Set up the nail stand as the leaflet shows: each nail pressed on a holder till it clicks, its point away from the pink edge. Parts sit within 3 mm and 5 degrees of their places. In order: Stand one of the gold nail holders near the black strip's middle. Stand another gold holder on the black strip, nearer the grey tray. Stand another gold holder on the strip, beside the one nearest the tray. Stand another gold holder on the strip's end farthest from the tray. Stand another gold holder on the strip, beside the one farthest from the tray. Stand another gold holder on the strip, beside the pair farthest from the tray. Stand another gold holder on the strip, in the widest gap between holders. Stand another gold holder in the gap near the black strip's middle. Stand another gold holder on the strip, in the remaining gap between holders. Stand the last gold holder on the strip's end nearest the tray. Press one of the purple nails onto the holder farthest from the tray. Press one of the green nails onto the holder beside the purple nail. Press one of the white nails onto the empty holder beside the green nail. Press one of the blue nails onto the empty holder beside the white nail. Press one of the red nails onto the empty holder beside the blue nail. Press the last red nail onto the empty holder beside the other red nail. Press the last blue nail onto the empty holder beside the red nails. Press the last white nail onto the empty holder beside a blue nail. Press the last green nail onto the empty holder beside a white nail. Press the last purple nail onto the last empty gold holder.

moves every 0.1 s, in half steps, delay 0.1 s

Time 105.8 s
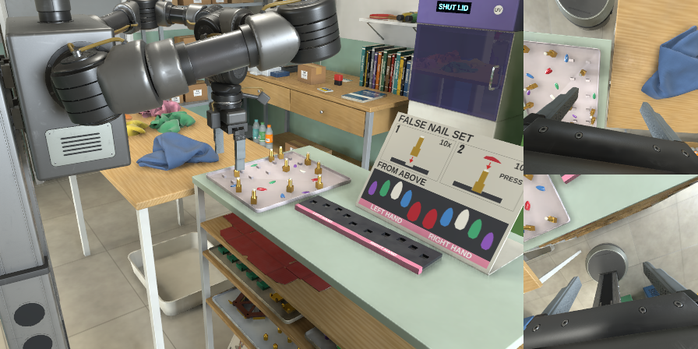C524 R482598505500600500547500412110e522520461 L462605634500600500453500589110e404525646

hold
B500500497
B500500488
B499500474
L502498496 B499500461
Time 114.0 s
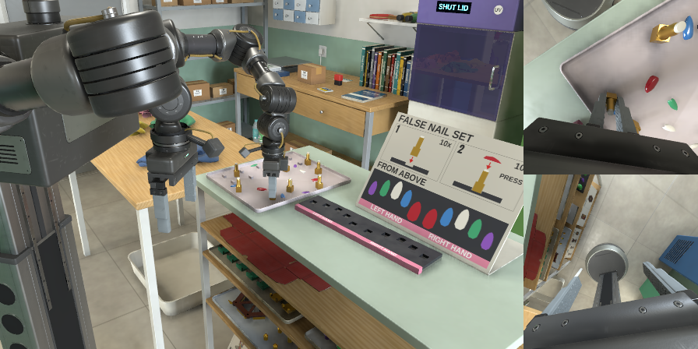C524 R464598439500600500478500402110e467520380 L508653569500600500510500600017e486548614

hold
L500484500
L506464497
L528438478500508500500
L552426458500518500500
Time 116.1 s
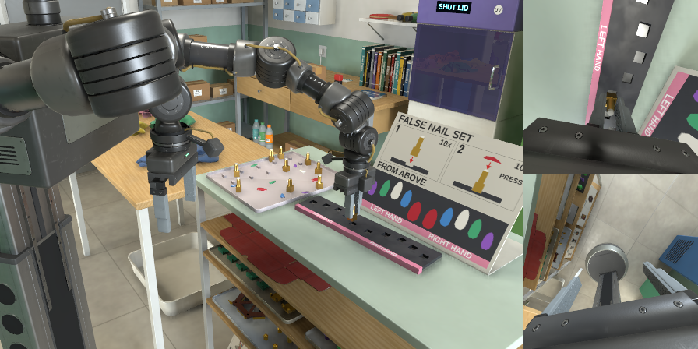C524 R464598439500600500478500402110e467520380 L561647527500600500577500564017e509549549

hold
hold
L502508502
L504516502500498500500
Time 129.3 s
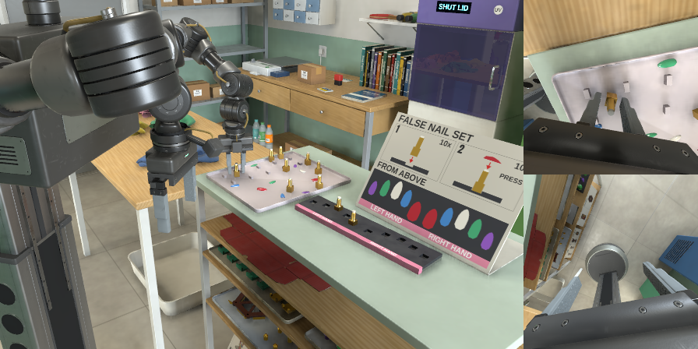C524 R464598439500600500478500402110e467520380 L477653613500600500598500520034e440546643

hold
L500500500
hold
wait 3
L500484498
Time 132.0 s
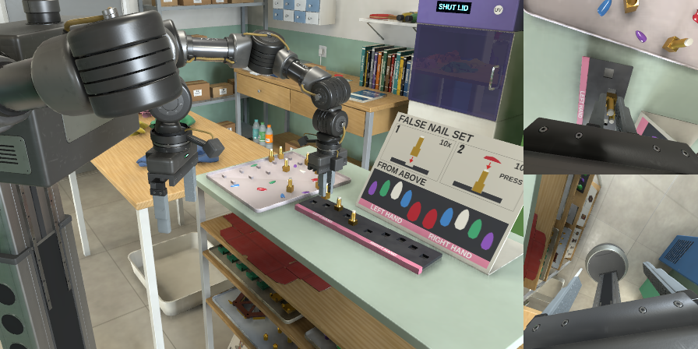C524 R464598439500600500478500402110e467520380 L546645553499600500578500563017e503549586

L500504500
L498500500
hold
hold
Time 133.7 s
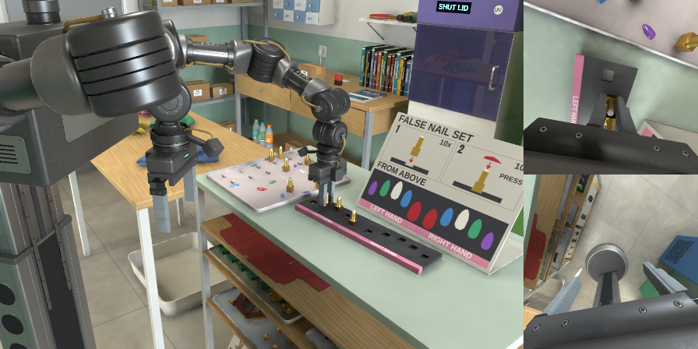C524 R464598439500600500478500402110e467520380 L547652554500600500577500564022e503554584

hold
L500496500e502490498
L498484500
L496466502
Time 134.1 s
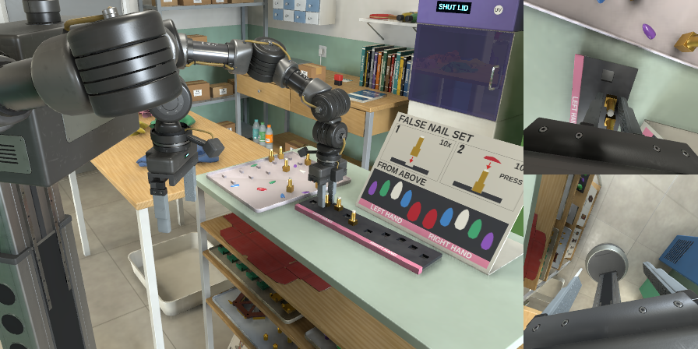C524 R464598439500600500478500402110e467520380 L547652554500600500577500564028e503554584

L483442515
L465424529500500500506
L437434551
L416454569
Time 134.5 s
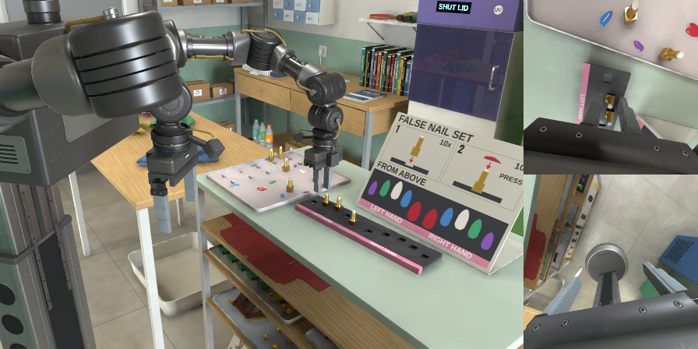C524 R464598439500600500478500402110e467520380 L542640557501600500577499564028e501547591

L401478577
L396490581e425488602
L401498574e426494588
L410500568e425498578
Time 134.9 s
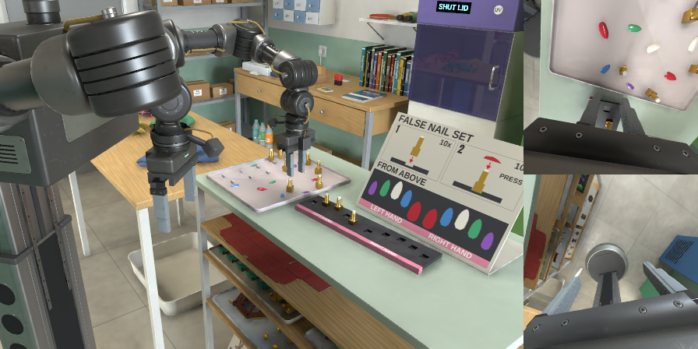C524 R464598439500600500478500402110e467520380 L523636573501600500577499564034e488543612

L423500557e434500562
L438500545
L457498530
L474500520
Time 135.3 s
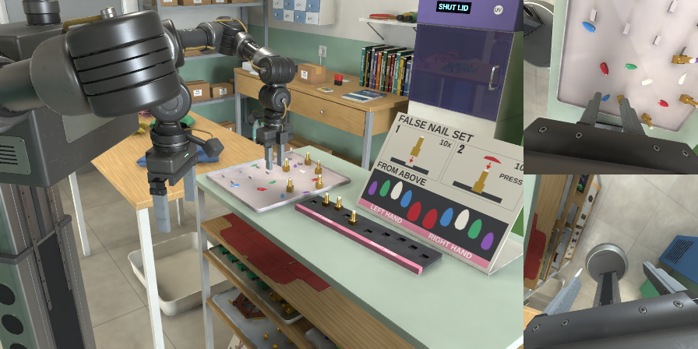C524 R464598439500600500478500402110e467520380 L508635584501600500577499564034e474542626

L489500507
L496500502
hold
hold
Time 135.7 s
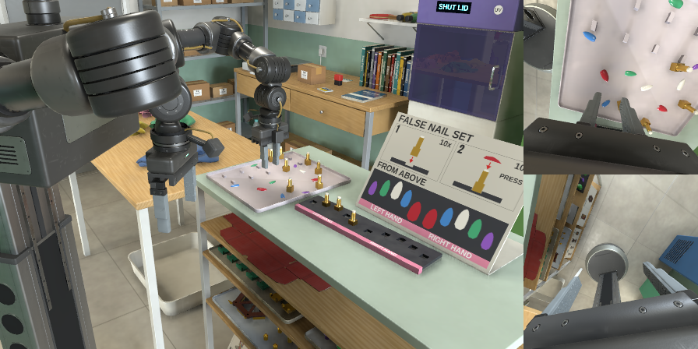C524 R464598439500600500478500402110e467520380 L506635586500600500577500564034e471543628

hold
B504500495
B514500482
B529499464
L509502493500500502500 B543498448
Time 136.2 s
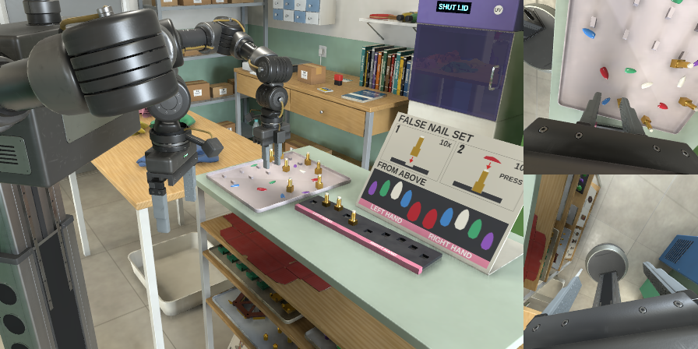C524 R464598438500600500476500403110e467520378 L509635583501600500578499563034e475543626

R511506489 B551497438
B552497437
B549497441
B539498454
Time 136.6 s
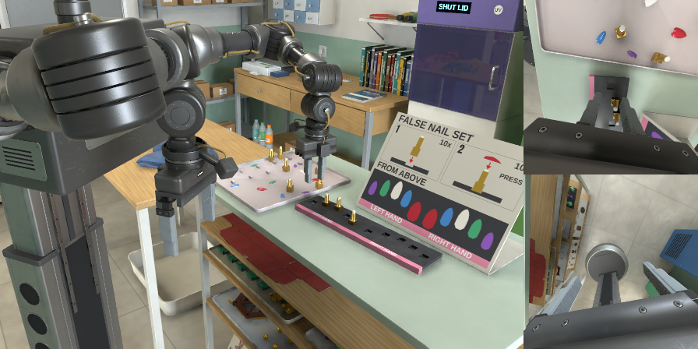C524 R474599418500600500460500408110e465520360 L542636554499600500587501549034e514543603

R491496505 B523499472
hold
R495496510 L493498509
hold
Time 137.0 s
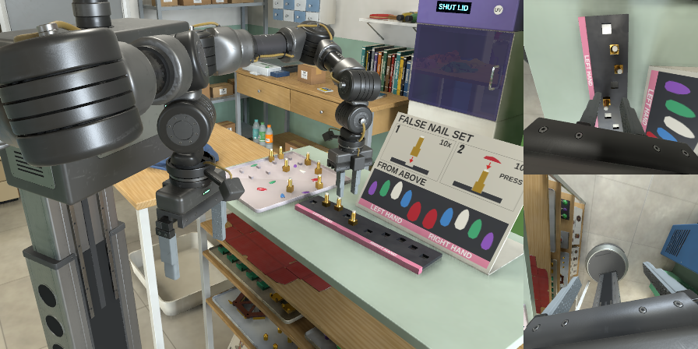C524 R477599406500600501452500412110e463520350 L558636536499600501591500541034e535543587

hold
hold
hold
hold
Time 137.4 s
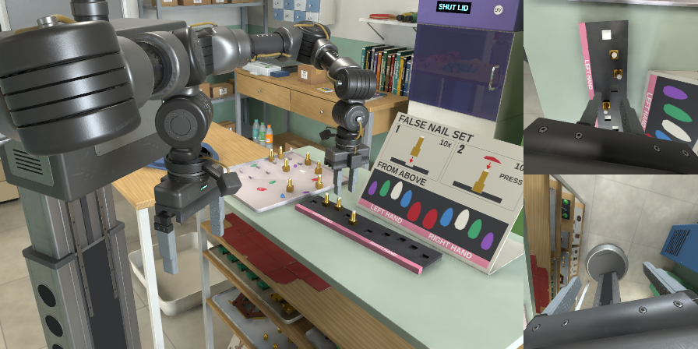C524 R476598408500600500452500412110e463520350 L557635538500600500591500541034e534543588

hold
hold
hold
L489500511
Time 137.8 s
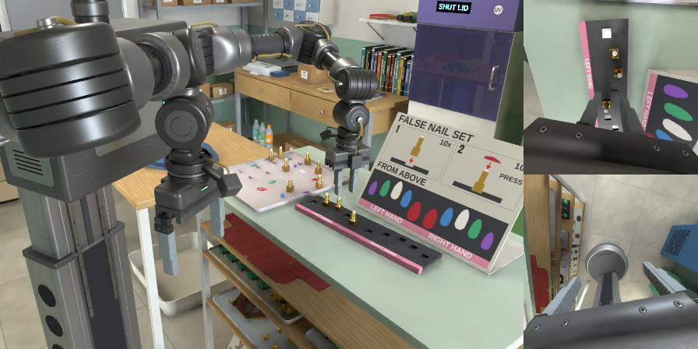C524 R476598408500600500452500412110e463520350 L557635538500600500591500541034e534543588

L475500530
L454500564
L443498595
L451498622
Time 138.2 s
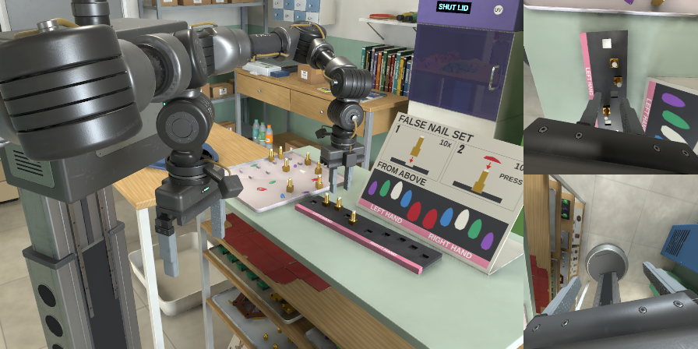C524 R477598407500600500452500412110e463520350 L553635543500600500591500541034e529543594

L472500632
L486504633
L491508626
L493512606
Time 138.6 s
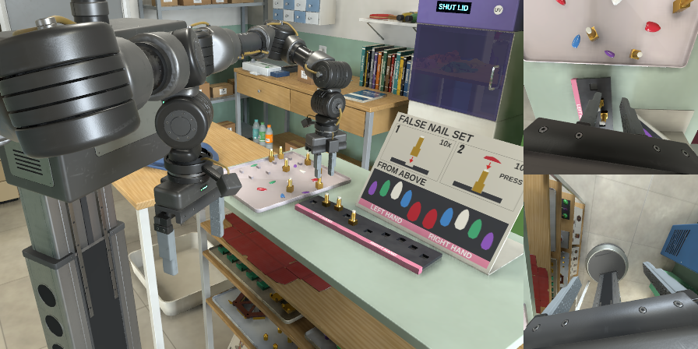C524 R476598408500600500452500412110e463520350 L546636570500600500591500541034e508544611

L495518584
L497520554e473506510
L498518528
L501510508
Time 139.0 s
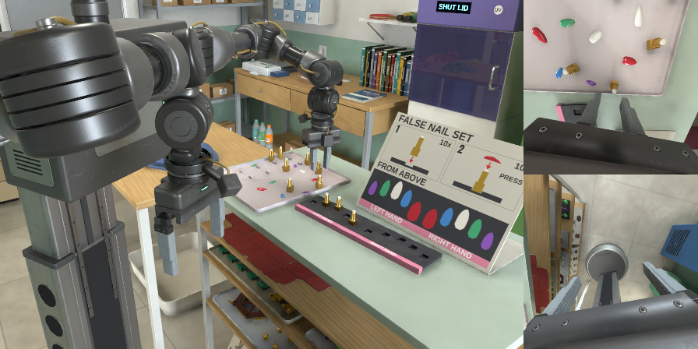C524 R476598408500600500452500412110e463520350 L545639587500600500591501541034e498544616

L500504502
hold
hold
L500520500500502500500
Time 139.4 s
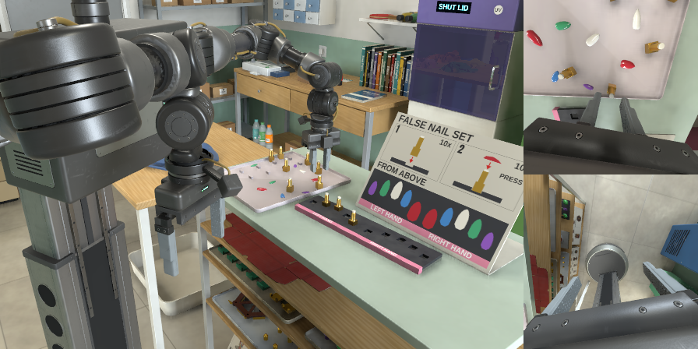C524 R477598408500600500452500412110e463520350 L545640589500600500591500541034e498544616

L502540502
L502552502500502500500
L502548500
L500536498
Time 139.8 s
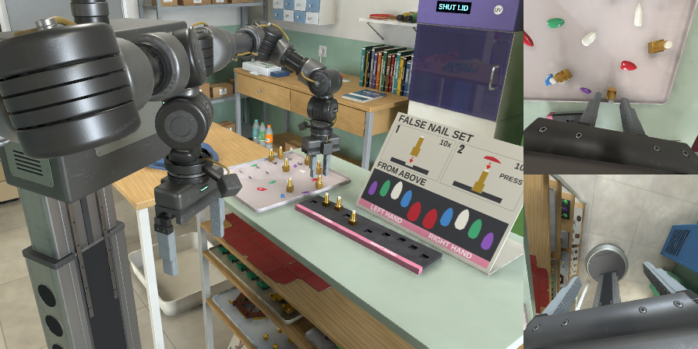C524 R476598408500600500452500412110e463520350 L545647589500600500592500540034e501545615

L498524500
hold
L500504500
hold
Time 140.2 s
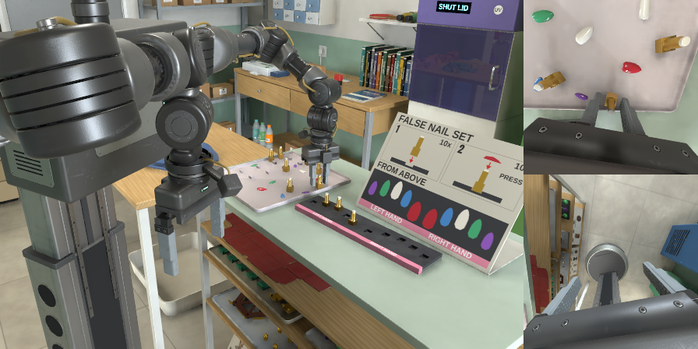C524 R476598408500600500452500412110e463520350 L545653589500600500592500540034e504545613

L500500500500500500475
hold
hold
hold
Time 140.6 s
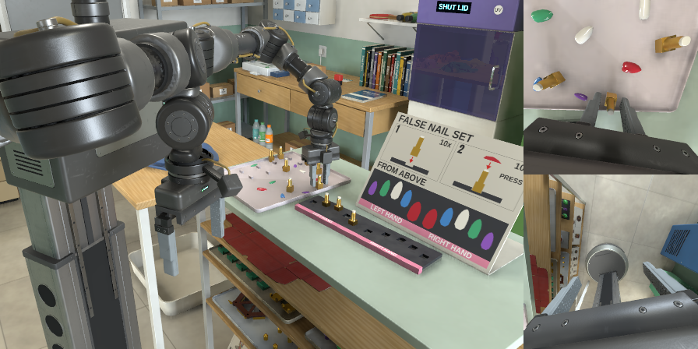C524 R477598408500600500452500412110e463520350 L545653589500600500592500540028e504545613

hold
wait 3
L500484498
L501466494
L504442472500498500500
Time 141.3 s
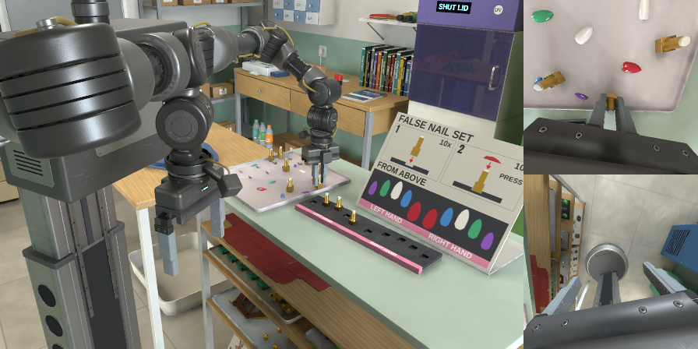C524 R477598408500600500452500412110e463520350 L545652589500600500592500540017e503545614

L511430443500496500500
L520438409500494500500
L524458388502494502500
L527476374500492502500
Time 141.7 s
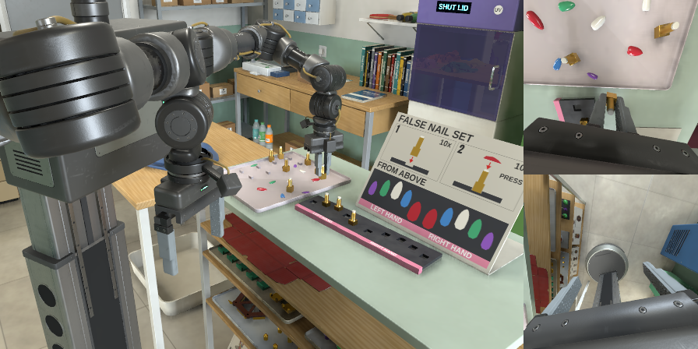C524 R476598408500600500452500412110e463520350 L547640579501600500591500542017e505544613

L527488372500492502500e596494436
L529494372500492500500e597494422
L535496373500492500500e600488411
L543498377500492500500e591494402
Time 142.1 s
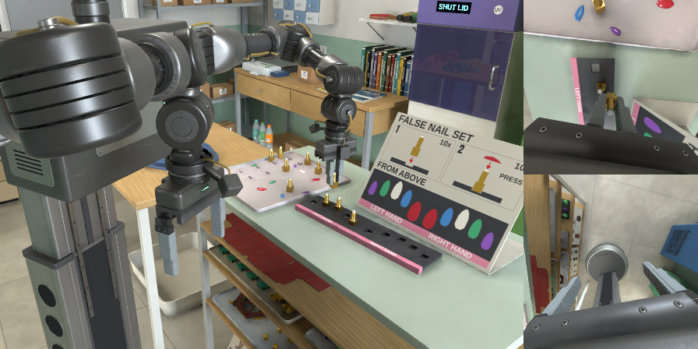C524 R477598408500600500452500412110e463520350 L553636553500600500588500547017e523543600

L555496380498492500500e585494399
L566498385498492500500
L578500392500490500500
L583500397500490498500
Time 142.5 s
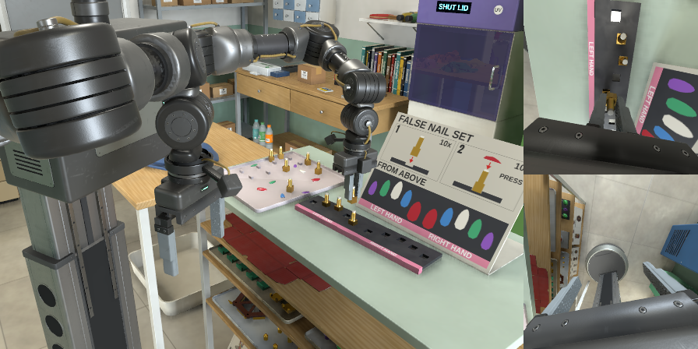C524 R476598408500600500452500412110e463520350 L563636529499600500585501552017e540542579

L585502399500492498500
L587504399500492498500
L587508403500492498500
L582516411500492498500e525510372
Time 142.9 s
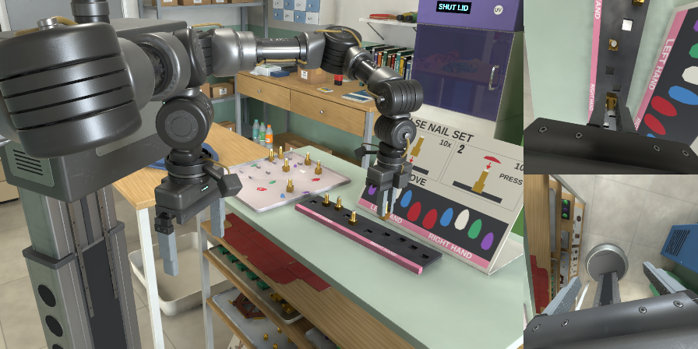C524 R476598408500600500452500412110e463520350 L580637508499600500582500558017e551544555

L575522420498492498500
L560530437500492498500
L542536458500494498500
L524534480500496498500
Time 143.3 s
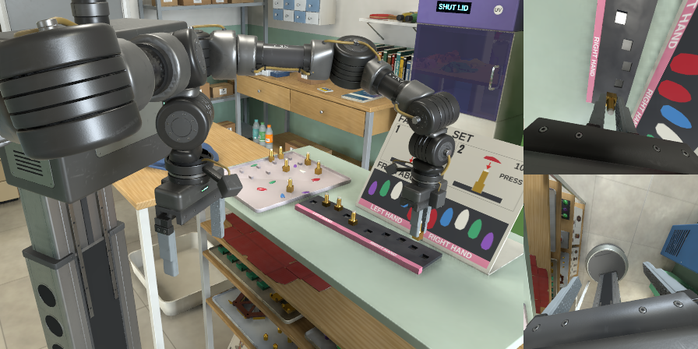C524 R477598408500600500452500412110e463520350 L595641491499600500578501562017e554547530

L513526493
L504514500500498498500
hold
hold
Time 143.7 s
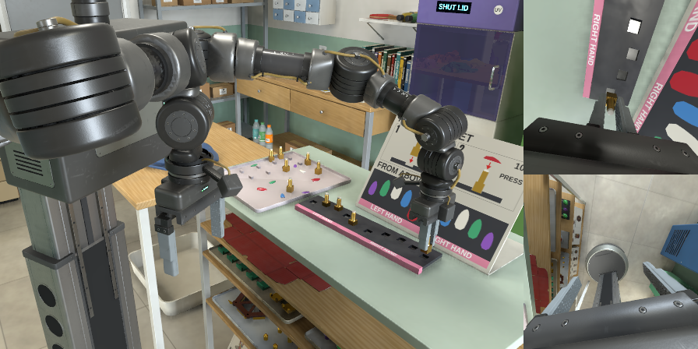C524 R477598408500600500452500412110e463520350 L598646488500600500577500564017e554552522

hold
L498508500
L498516500
L498522500
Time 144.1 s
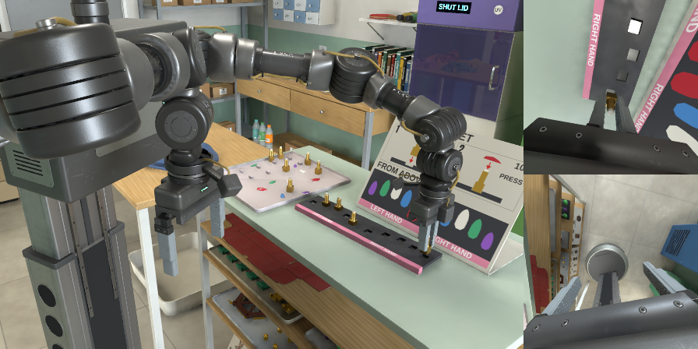C524 R476598408500600500452500412110e463520350 L598648488500600500577500564017e554552522

L500520500
L500516500
L500512500
hold
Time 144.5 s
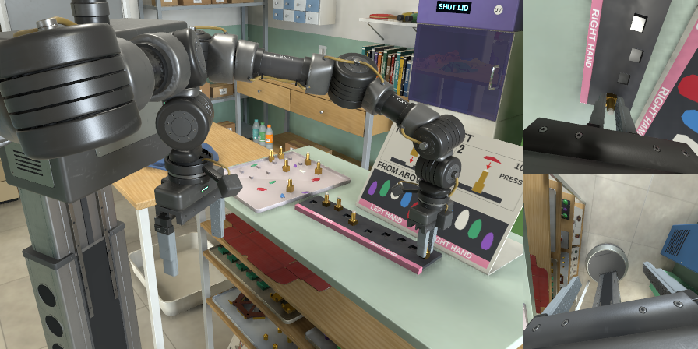C524 R476598408500600500452500412110e463520350 L598651488500600500577500564017e553555521

hold
hold
L500500500500500500515
L500500500500500500511
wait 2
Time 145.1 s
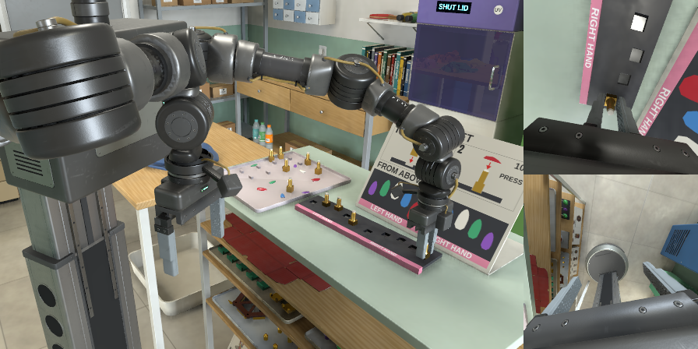C524 R476598408500600500452500412110e463520350 L598652488500600500577500564029e553556521

L498492502
L495474506
L480456524500498500500
L457446554500496502500
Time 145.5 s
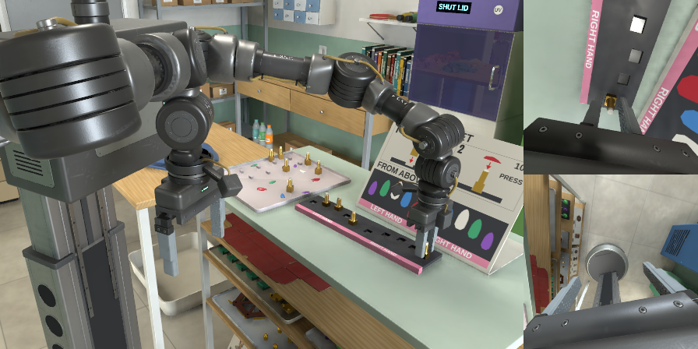C524 R477598408500600500452500412110e463520350 L597650488500600500577500564028e553554522

L434448584500492500506e496454638
L421462603498490500500
L410480610498488502500
L408490612500486502500
